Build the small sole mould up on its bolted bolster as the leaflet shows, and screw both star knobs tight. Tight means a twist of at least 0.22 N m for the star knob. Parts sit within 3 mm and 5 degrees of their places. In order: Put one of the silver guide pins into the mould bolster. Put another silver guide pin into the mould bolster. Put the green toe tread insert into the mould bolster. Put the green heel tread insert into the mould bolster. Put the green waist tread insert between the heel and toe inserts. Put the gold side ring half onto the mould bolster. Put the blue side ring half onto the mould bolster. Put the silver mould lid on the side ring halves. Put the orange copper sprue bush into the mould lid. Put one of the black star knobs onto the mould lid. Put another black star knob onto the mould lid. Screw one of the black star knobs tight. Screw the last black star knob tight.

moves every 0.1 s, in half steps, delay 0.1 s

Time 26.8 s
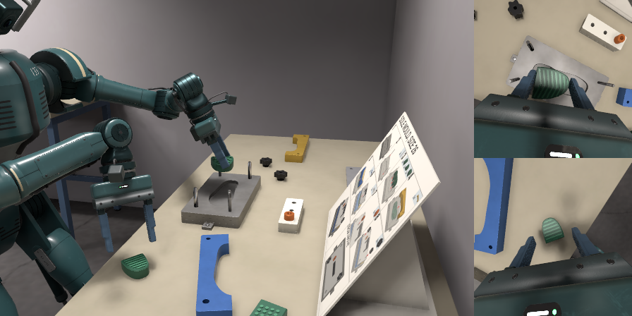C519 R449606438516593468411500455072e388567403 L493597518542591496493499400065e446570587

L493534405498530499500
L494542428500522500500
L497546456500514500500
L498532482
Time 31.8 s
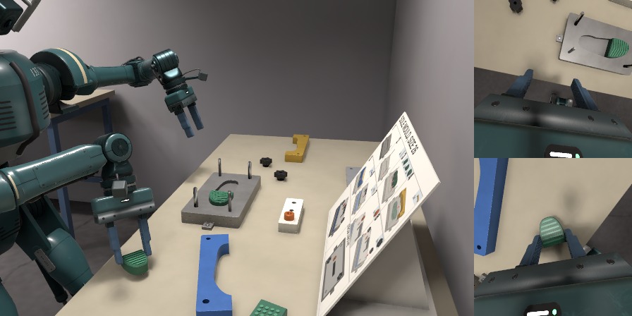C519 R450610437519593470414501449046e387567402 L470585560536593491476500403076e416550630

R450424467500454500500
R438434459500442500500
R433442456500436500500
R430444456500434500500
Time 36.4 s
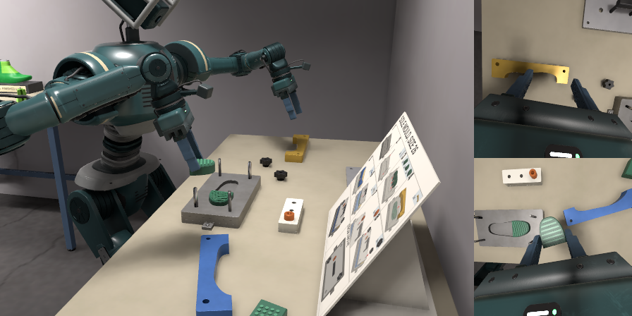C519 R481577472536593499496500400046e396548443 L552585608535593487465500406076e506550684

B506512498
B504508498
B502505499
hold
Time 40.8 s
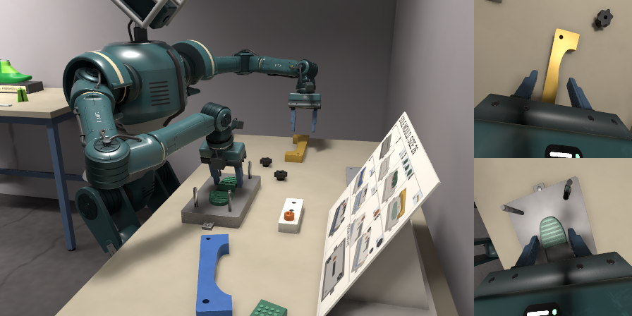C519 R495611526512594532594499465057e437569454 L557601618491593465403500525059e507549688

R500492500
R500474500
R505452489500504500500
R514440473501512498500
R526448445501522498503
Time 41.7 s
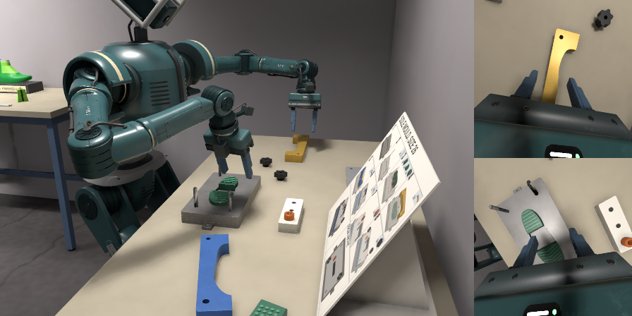C519 R503598507522593530582499442062e429562449 L557601618491593465403500525059e507549688

R547488391502542497500
R543488389502542497504
R539490388501542496500
R536494386500544497500e485484494
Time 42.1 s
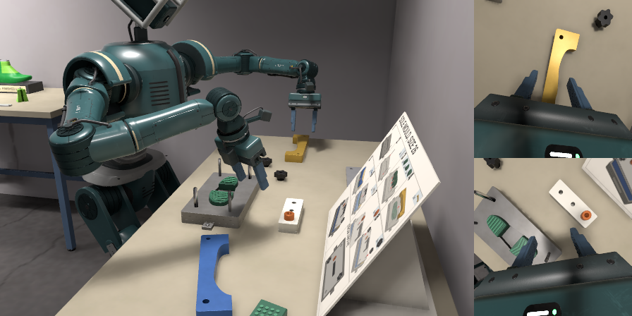C519 R511595487531592525564499423066e425560448 L557601618491593465403500525059e507549688

R531494385500544497500
R524498382501542496504
R516502382501542496500
R512504382501544496500
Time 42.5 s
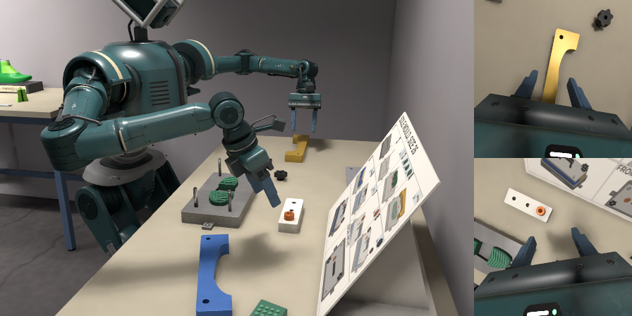C519 R518594459540591513533499406070e421558447 L557601618491593465403500525059e507549688

R506506383501542496500
R500508381500542497504
R496510380500542497500
R495512382498542496500
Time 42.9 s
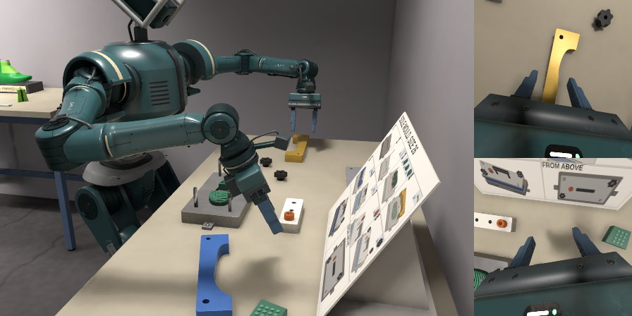C519 R518595434544590501502500400074e420557447 L557601618491593465403500525059e507549688

R492514382498542496500
R492514382498542496504
R491512384499540494500
R493524402498534496500
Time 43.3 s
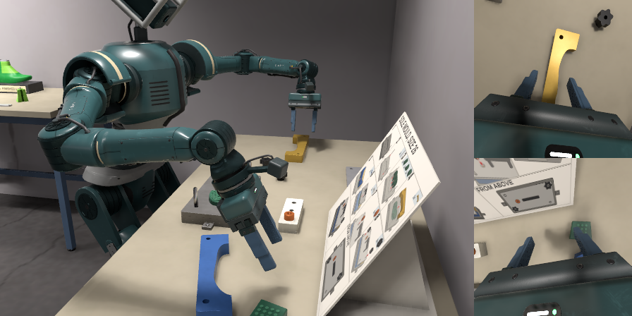C519 R516598412545588488475500403078e422558447 L557601618491593465403500525059e507549688

R495542433500524497500
R498542467498512499500
R501522488
R501506498
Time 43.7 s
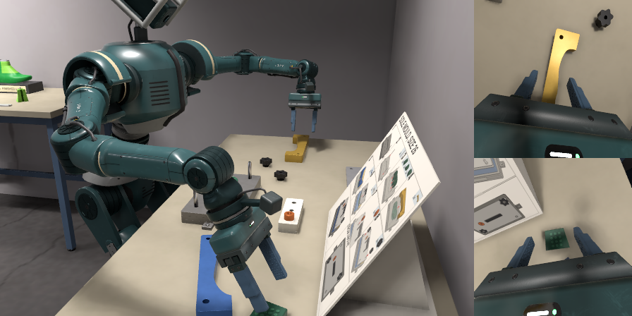C519 R514605396544587480458500409078e427560448 L558601618491593465403500525059e507549688

hold
hold
hold
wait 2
R500522503500502500500
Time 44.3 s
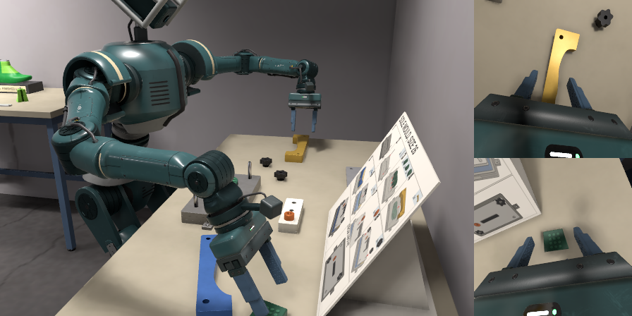C519 R515605396544587479458500409078e427560448 L557601618491593465403500525059e507549688

R502542504
R503548502
R502538501
R500522500
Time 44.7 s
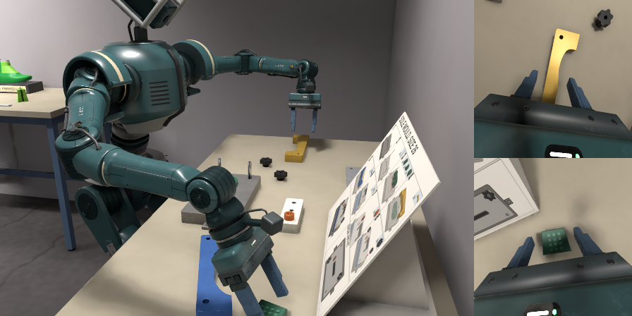C519 R515613397544587479457500410078e428562449 L557601618491593465403500525059e507549688

hold
hold
R500500500500500500460
R500500500500500500460
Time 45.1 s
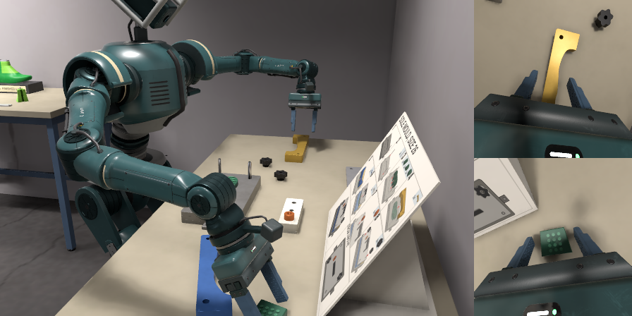C519 R515615397544587479457500410078e428563449 L557601618491593465403500525059e507549688

R500500500500500500460
R500500500500500500460
R500500500500500500460
R500500500500500500490
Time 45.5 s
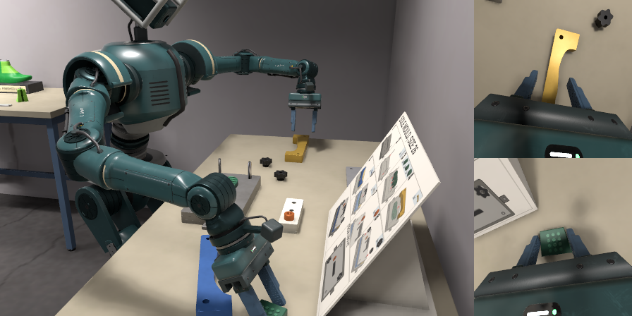C519 R515615397544587479457500410053e428563449 L557601618491593465403500525059e507549688

R500500500500500500490
R500500500500500500490
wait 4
R501462506500498500500
R501426516500492500500
R504418549501480498500
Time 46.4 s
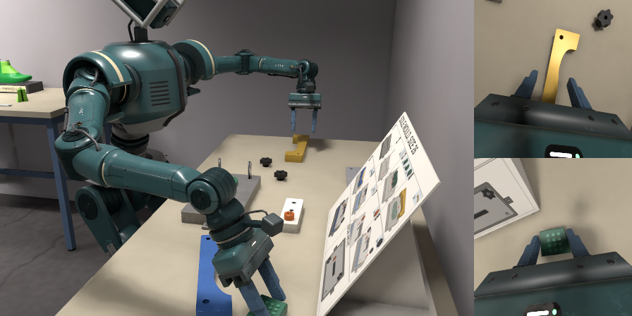C519 R515608398544587480459500409052e427561448 L558601618491593465403500525059e507549688

R506434585501466498500
R507450605500458500500
R509454613502454501500
R509458616502454501500
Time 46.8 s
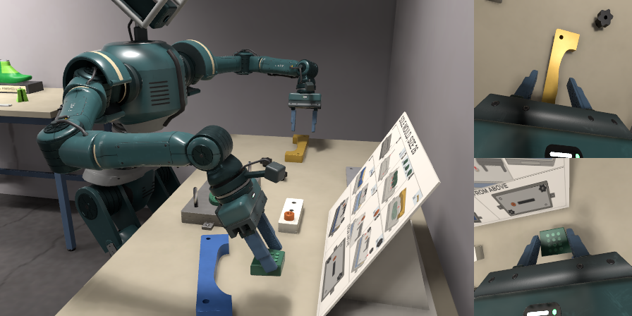C519 R517596418548587493486500401052e420558447 L557601618491593465403500525059e507549688

R508460615500452500500
R504464617500452500500
R501466618502452501500e501488498
R494472620502452501500
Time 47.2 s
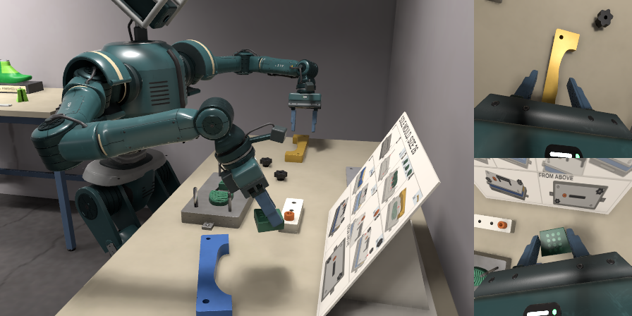C519 R518589439548588507516499401052e419557446 L557601618491593465403500525059e507549688

R488480618503450500500
R480490620501448498500
R472498620501448498500
R466506618502450501500
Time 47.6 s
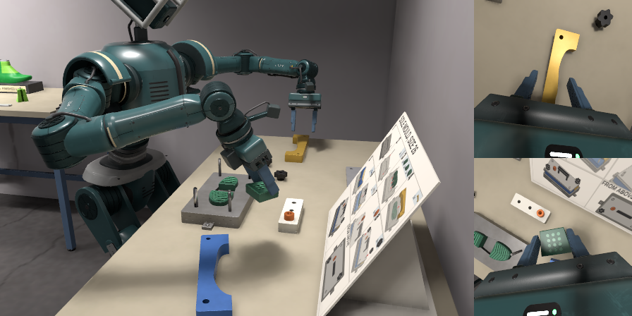C519 R515586467541588525554499416052e419557446 L557601618491593465403500525059e507549688

R461512615502452501500
R457520611500452500500
R452526608500452500500
R449528604502454501500
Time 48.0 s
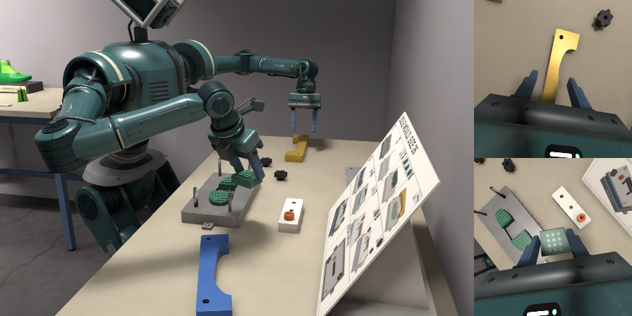C519 R506590491530588537579499439052e420559447 L557601618491593465403500525059e507549688

R449530604502454501500
R448530603500456500500
R450532597500458500500
R461542573502466501500
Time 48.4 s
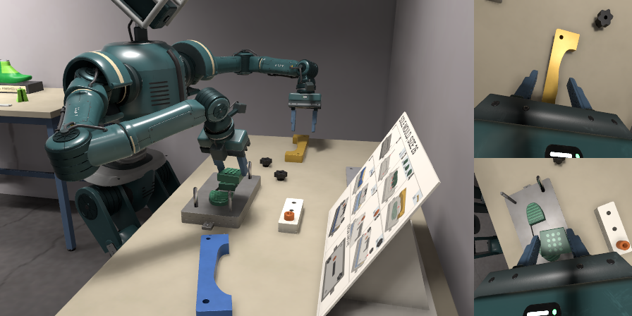C519 R496597513516588545595499468052e425564449 L557601618491593465403500525059e507549688

R478546546502478501500
R490532522 L500500500
R495510507
hold
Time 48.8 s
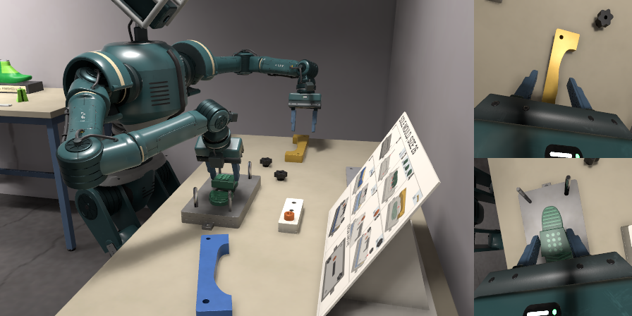C519 R493604519511588546597500477052e426568450 L557601618491593465403500525059e507549688

hold
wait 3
R501504498501498498500
R501508498
R500514500
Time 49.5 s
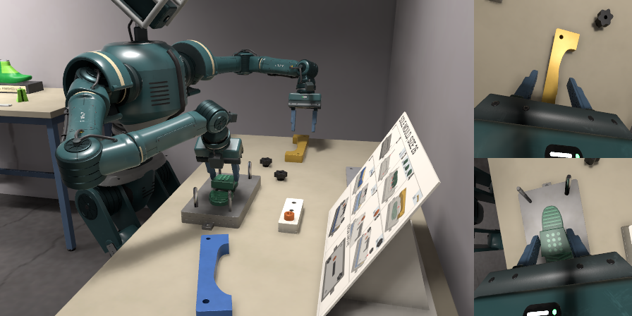C519 R493604519511588547598499478052e426568450 L557601618491593465403500525059e507549688

R500516500
R500518500
R500518500
R498520499e497500500
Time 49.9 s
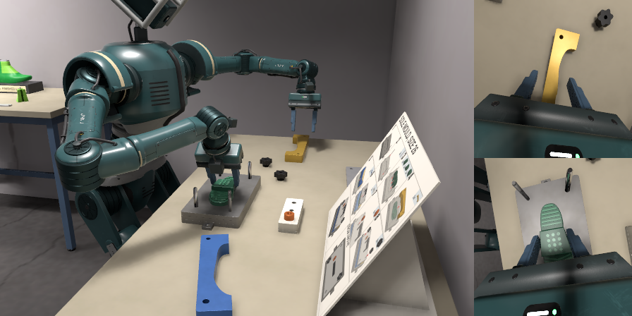C519 R493608519511588547598499478052e425569450 L557601618491593465403500525059e507549688

R500518500
R501512498
hold
hold
hold
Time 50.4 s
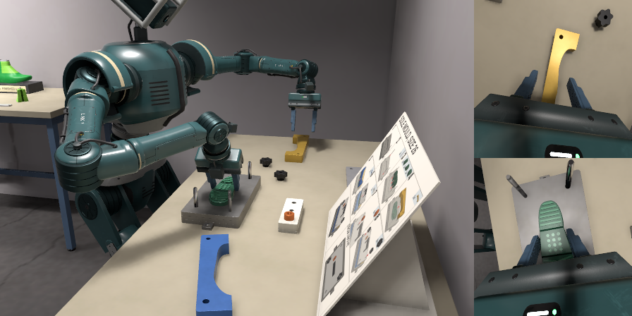C519 R493610519511587547598499478052e425570450 L557601618491593465403500525059e507549688

hold
R498504499499500502511
hold
hold
hold
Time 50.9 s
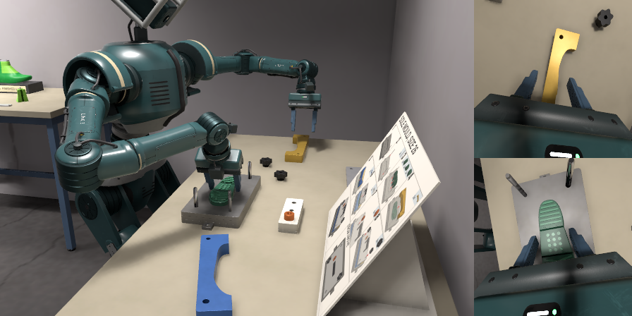C519 R493611519511588547598500478063e425570450 L557601618491593465403500525059e507549688

R500490500 L499512502
R500472500 L498534503
R501452491498498499500 L497548505
R501438471 L495552504
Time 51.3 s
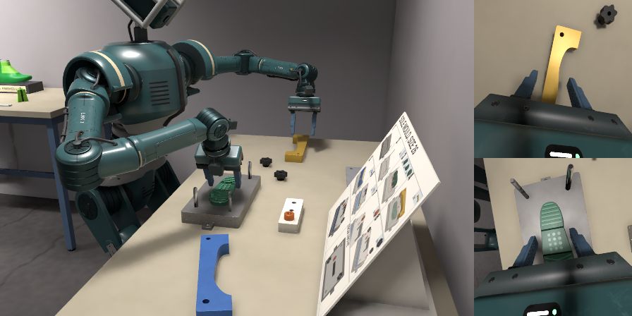C519 R493607518511588547598499478063e425569450 L557605618491593464403500525059e507549688

R498444443494496501500 L496548502
R496458412492494501500 L499544502
R494472393489492502497 L499532502500500500460
R494478386489490502500 L500514500500500500460
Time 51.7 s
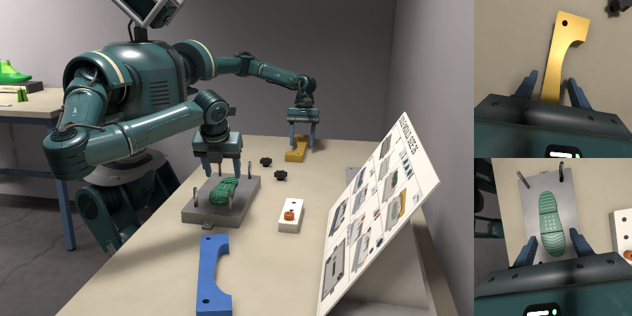C519 R492596501509590542598499482060e420561447 L557616619491593464403500525054e507551688

R494480386487490501500 L500502500500500500460
R494482386486490502500 L500500500500500500460
R494486386486492502500 L500500500500500500464
R494492386489492502500
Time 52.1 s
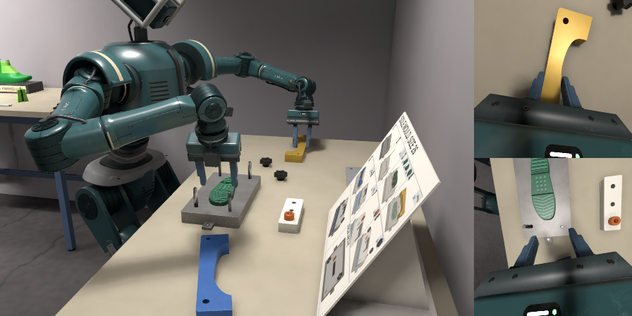C519 R490592481505593535599499489060e416558446 L557616619491593464403500524033e507551688

R495498384487490501497
R495502382487490501500
R494506383487492501500
R495510384486492500500
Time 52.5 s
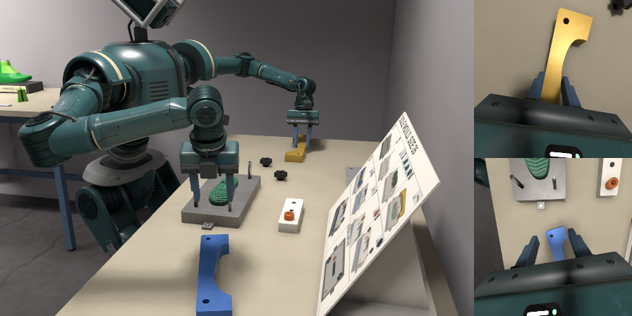C519 R488592453502596527600499496057e414555446 L557616619492593464403500524033e507551688

R497514386486490500500
R495516384487490501500e517488500
R495526402487492501497
R497542434490496500497
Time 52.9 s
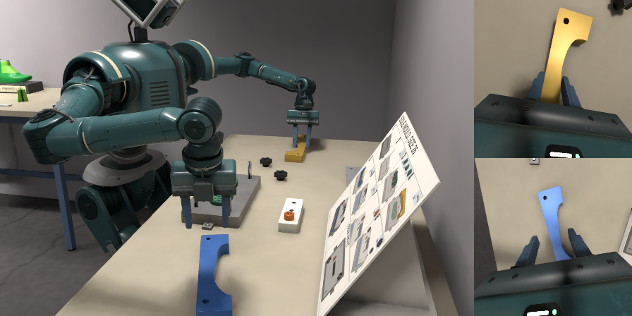C519 R486595430500598520600499502054e417553446 L557616619492593464403501524033e507551688

R500546468494498501500
R502526487
hold
hold
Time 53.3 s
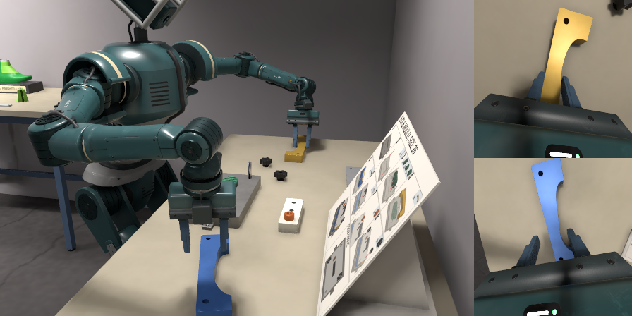C519 R486601426500598518600500503054e418555446 L557616619492593464403501524033e507551688

hold
hold
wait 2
L498462496
L493428485
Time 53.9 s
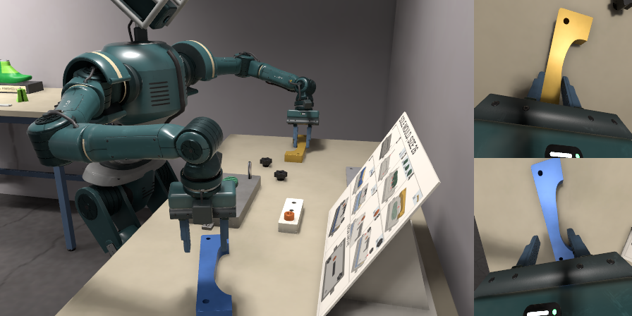C519 R486601426500599517600500503054e418555446 L557616619492593464403501524033e507551688

L480418455
L464434426
L456450406
L455458400e544532462
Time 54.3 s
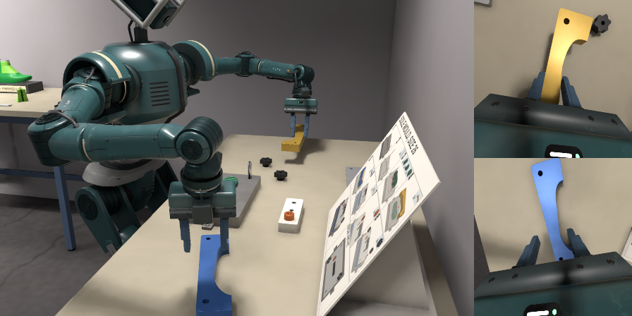C519 R486601426500599517600500503054e418555446 L552603611491593465403500525033e509552687

L452466401499500502500
L452466401
L452468401
L451468400
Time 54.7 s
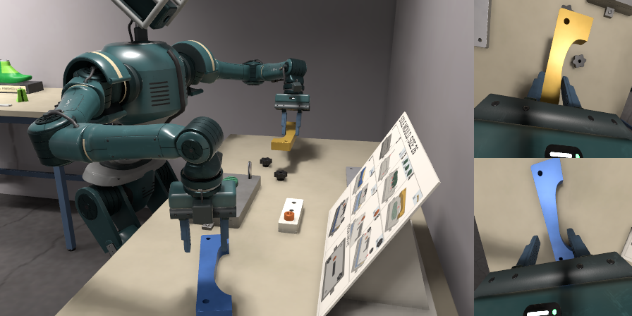C519 R486601426500599517600500503054e418555446 L541595588491593465403500524032e521562673

L451472400499500502500
L451476400
L452478398
L451480400497500500500
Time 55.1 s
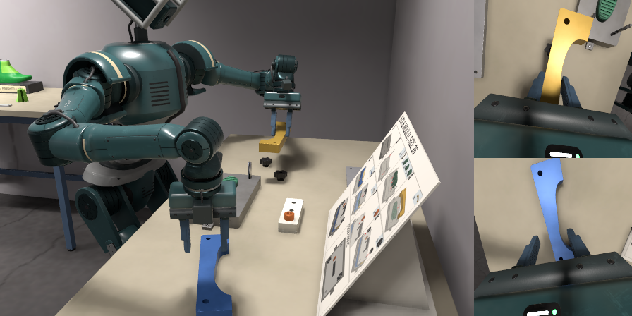C519 R486601426500599517600500503054e418555446 L531591570490593465403499524032e530567658

L449482398
L449484398
L451488400500500500500
L451490400
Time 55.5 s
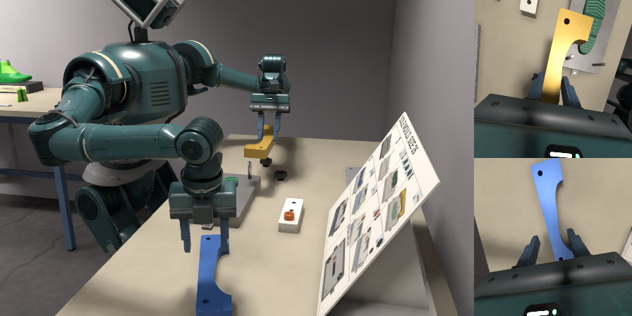C519 R486601426500599517600500503054e418555446 L521588548490593464403499524032e537569635

L449492398499500502500
L451492400
L451494400
L453496406
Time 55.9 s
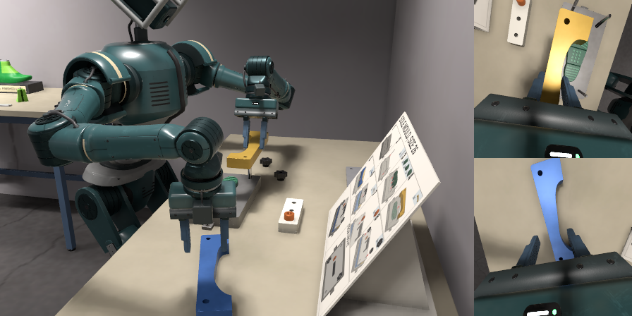C519 R486601426500599517600500503054e418555446 L510588527490593465403498523032e537568611

L464514429
R499500502 L477528452499498502500
L490522479
L499506494
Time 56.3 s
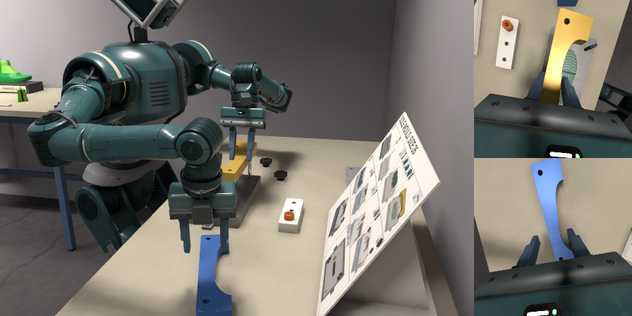C519 R486601426500599517600500503054e418555446 L501592511490593464403498523032e532568595

hold
L502496501
hold
hold
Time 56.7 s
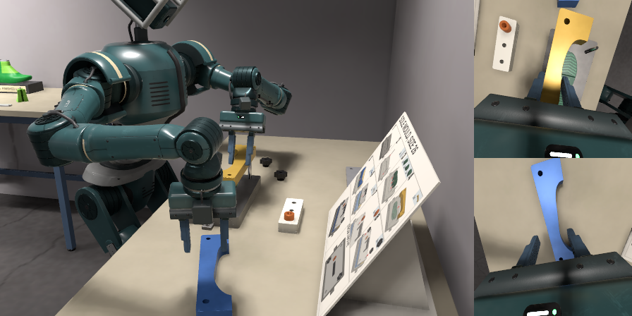C519 R486601426500598517600500503054e418555446 L501592510490593464403498522032e532568595

hold
L499504504
L499512504501502498500
L498514503
L499514502500500500500
L499516502
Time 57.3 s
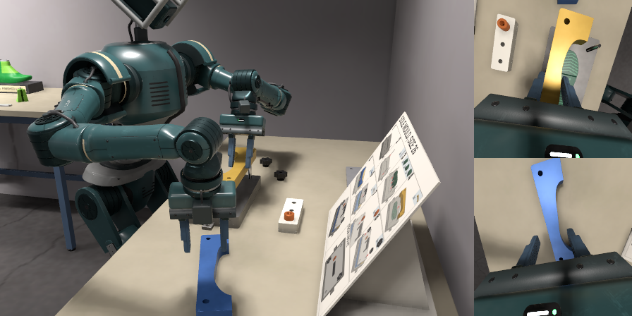C519 R486601426500599517600500503054e418555446 L501594511490593465403499523032e532569596

L502514501
L500506500
hold
L499496502
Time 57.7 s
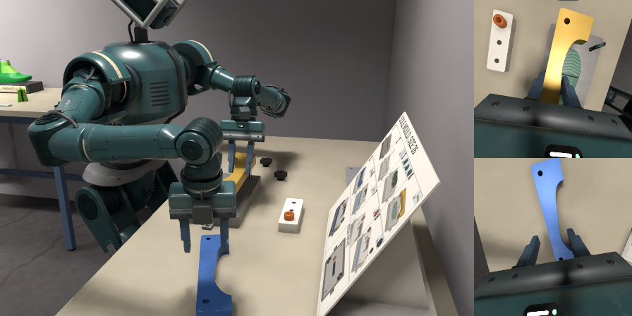C519 R486601426500598517600500503054e418555446 L501598511490593464403498523032e532571597

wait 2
L499504502
L499512502
L500516503503500500500
L499512502
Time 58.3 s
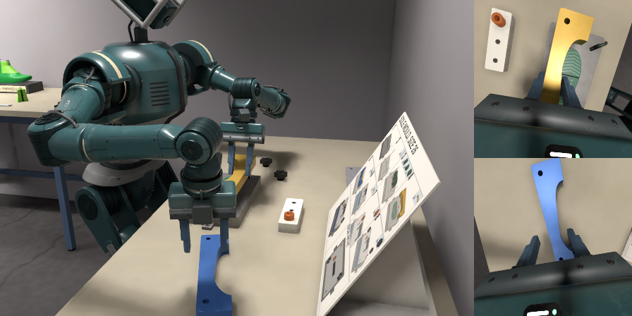C519 R486601426500599517600500503054e418555446 L501600511490593464403498523032e531572597

L499508502
hold
hold
hold
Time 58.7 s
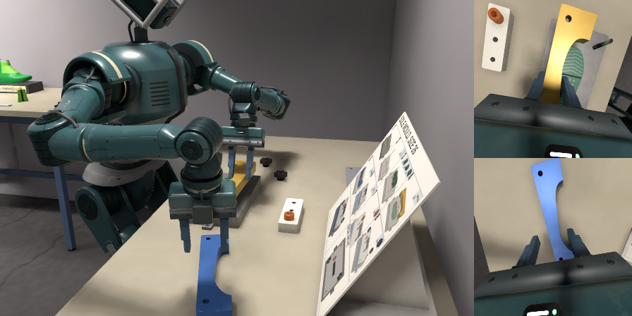C519 R486601426500599517600500503054e418555446 L501602511491593465403499523032e531572597

hold
L500496500
L503496500
L504496501
L500496503501500498500
L494496505501500498500
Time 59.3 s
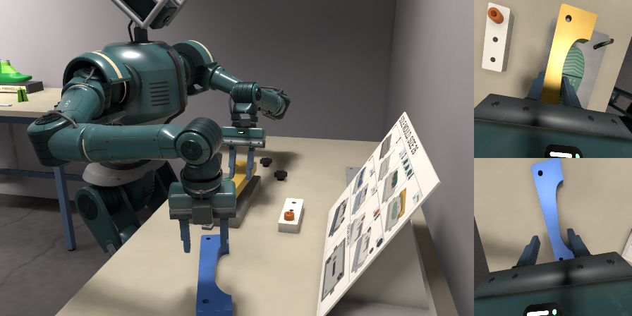C519 R486601426500598517600500503054e418555446 L502602511490593465403498523032e531572597

L494496501
L500496497
L502494501502502501500
L503494507
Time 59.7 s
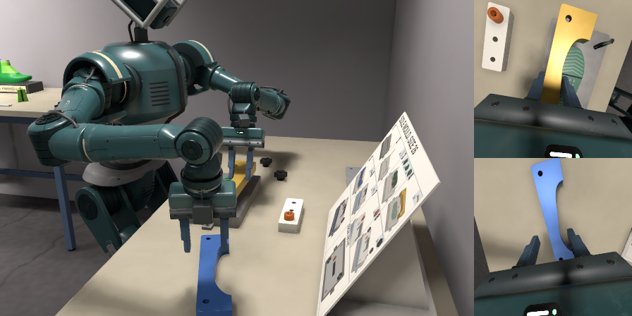C519 R486601426500599517600500503054e418555446 L501602511491594466403499523032e531572597

L498496503
L493496500503500500500
L496496499503500500500
L499496502
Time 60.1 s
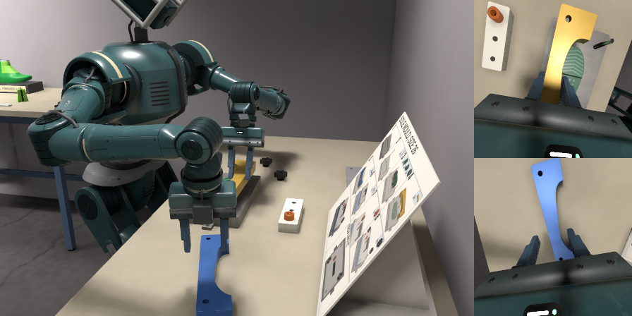C519 R486601426500599517600500503054e418555446 L501602511492594467402499522032e531572596

L502498501503502500500
L500496503506502499500
L500496500506500499500
hold
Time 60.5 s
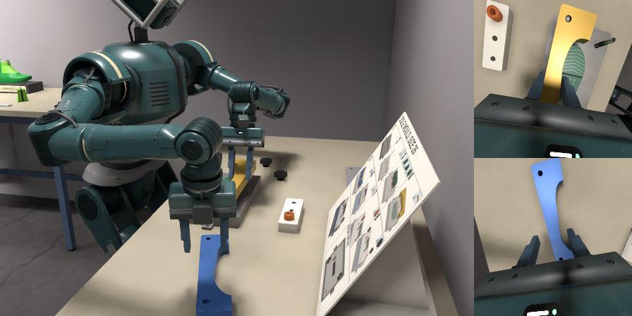C519 R486601426500599517600500503054e418555446 L501602511492595469403499523032e531571595

hold
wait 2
L499510502
L499524502503500500500
L500532503
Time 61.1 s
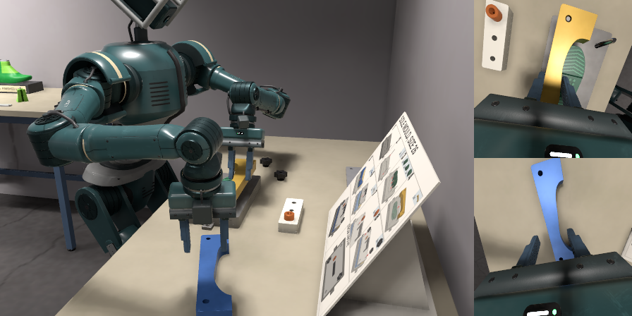C519 R486601426500599517600500503054e418555446 L501604511492595470403499523032e530572595

L499526502
L499516502502500501500
hold
hold
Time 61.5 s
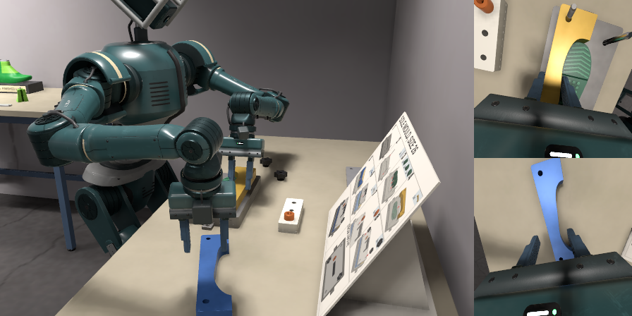C519 R486601426500599517600500503054e418555446 L501609511492595471403499523032e530574595

hold
hold
L500504500501502498510
L500504500501502498508
hold
